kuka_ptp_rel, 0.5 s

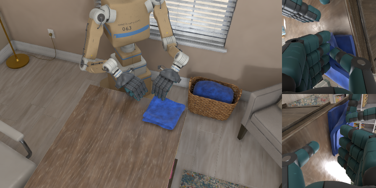R joints 23 31 112 46 -71 -4, 655 -221 845, 71 42 -57, 53 23 82, 47, tips 0 -38 180, 43 35 184, 14 35 184, -14 35 184, -43 35 184. L joints 61 1 62 45 -81 -46, 727 -104 867, 26 -71 -66, -22 62 -75, 0, tips 0 15 180, 43 -7 184, 14 -7 184, -14 -7 184, -43 -7 184. Torso joints 366. Camera 1728 -751 2145, -61 31 -73, 45 89 0

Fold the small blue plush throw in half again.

R: GRIP(47.6)
L: PTP_REL {A1 -2.09, A2 -0.61, A3 0.24, A4 0.45, A5 1.95, A6 -1.56}
